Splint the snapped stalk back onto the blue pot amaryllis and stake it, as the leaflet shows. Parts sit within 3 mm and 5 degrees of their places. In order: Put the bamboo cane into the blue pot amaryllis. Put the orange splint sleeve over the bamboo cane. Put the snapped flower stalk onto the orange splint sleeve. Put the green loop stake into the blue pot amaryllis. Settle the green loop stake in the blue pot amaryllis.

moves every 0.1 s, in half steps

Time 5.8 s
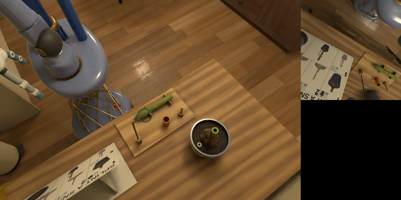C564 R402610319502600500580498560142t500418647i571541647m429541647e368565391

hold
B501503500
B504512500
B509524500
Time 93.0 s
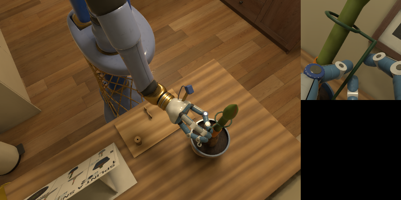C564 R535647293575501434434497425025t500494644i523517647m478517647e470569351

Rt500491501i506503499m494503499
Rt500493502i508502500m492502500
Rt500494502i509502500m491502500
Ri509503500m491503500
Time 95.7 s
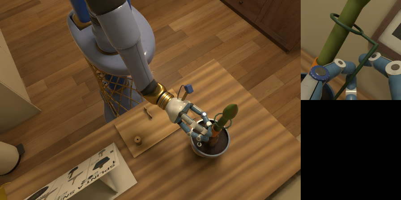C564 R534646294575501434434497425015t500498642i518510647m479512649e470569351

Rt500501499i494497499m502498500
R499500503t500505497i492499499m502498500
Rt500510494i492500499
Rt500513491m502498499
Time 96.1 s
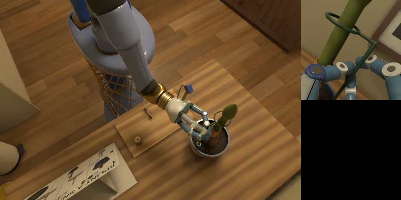C564 R534646294575501434434497425010t500499642i512510647m481511649e470569351

Rt500513491i497497497m502497499
Rt500512491i503495498
Rt500510494i507494499
Rt500507497i509495500
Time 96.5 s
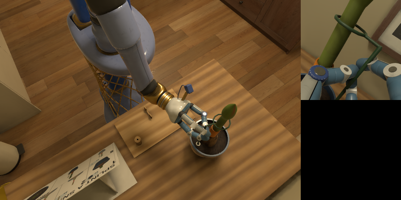C564 R535647294575501434434497425013t500505638i512511645m482512649e470569351

hold
hold
Rt500496500i498499501
Rt500493502i495499500
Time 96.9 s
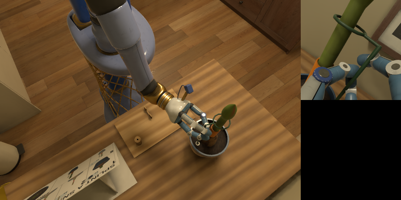C564 R534647294575501434434497425015t500505639i518509646m482510649e470569351

Rt500493502i494499500
Rt500493502m502498500
Rt500499499i500500501m503497499
Rt500504497i502500501
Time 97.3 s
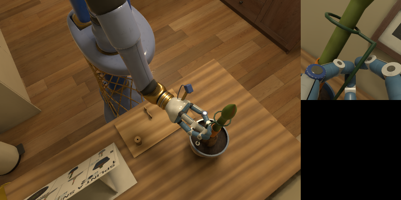C564 R534647294575501434434497425008t500498642i513508646m483508649e470569351

Rt500500499i505502500m498501500
Rt500486506i505502499m496502500
Rt500482509i505503500m494503501
Rt500483507m496502500
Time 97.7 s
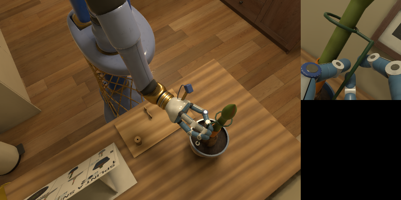C564 R534646294575501434434497425021t500487646i518510646m480510649e470569351

Rt500496501m500501499
Rt500504498
Rt500506498m501500499
hold
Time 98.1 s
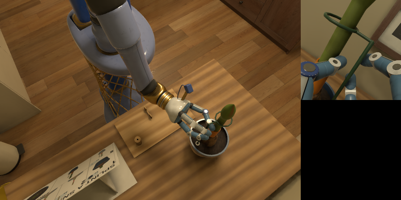C564 R534646294575501434434497425024t500485647i519511647m480511648e470569351

hold
Rm500501499
hold
hold
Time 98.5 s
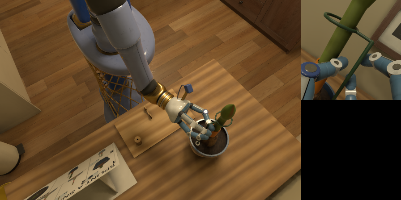C564 R534646294575501434434497425023t500487646i519511647m481511647e470569351

R496500500
R493500499
R490500503
R488500508
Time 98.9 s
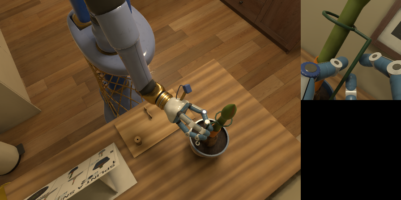C564 R533647294575501433434497425023t500487646i519511647m480512646e469568351

R488500508
R492500506
hold
R498500501
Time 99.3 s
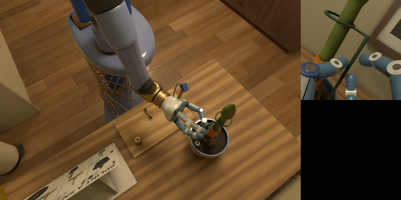C564 R531647295575501434434497425023t500487646i519511647m480512646e468568351

hold
hold
hold
hold
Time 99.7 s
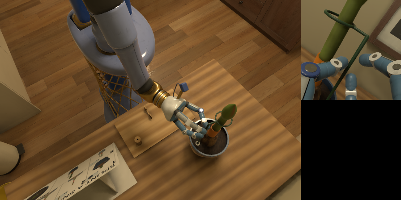C564 R531647295575501434434497425023t500487646i519511647m480512646e468568351

hold
hold
hold
R502498499
R504498500
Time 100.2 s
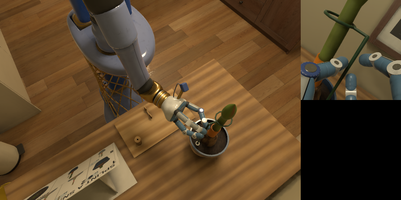C564 R531647295575501434434497425023t500487646i519511647m480512646e468568351

hold
hold
R500500500
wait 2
Rt500509498
hold
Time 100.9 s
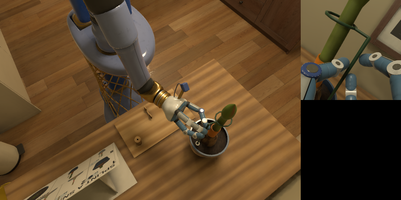C564 R532647295575501434434497425020t500491646i519511647m480512646e468568351

hold
Rt500506498m500499500
Rt500507498i501499500m500497500
Rt500507498i501498499m500496500
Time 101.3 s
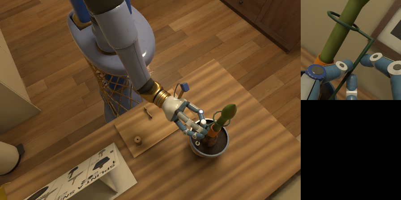C564 R532647295575501434434497425019t500495646i520513647m480513647e468568352

Ri502496499m500494500
Ri501494499m500492499
Rt500505497i501493499m500491499
hold
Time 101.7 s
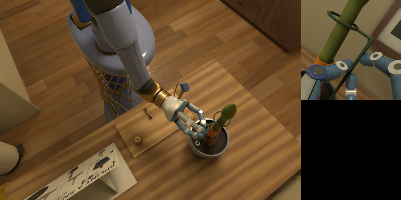C564 R532647295575501434434497425019t500494646i520511646m480512647e468568352

hold
R500498500
hold
R499496498502498499500
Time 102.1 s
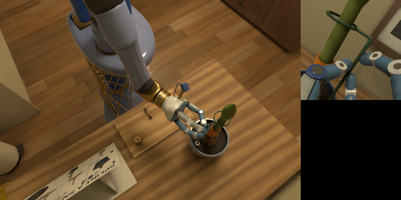C564 R532647295575501434434497425019t500494646i521511646m480511647e468568352

R501496497502494499500
R500496496503492501500
R499498494503492501500
R498498496502492499500
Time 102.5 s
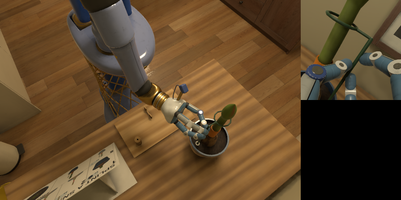C564 R532646294578502438438498422019t500494646i521511646m480511647e467567352

R501498497
R502498499502498499500
hold
hold
hold
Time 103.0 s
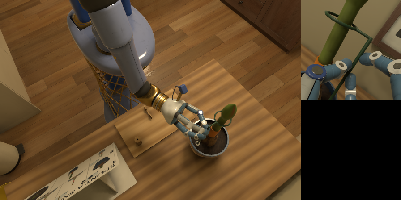C564 R532646294579502439439499421019t500494646i521510646m480511647e466567352

R497500499
R496500497
R496502497
hold
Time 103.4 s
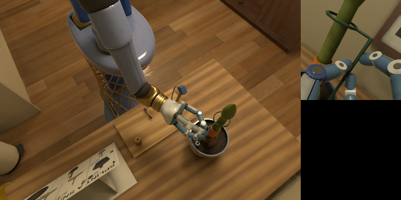C564 R532646294579502439439499421019t500494646i521510646m480511647e466567351

R500502500
R500502500
R500502500
R500502500
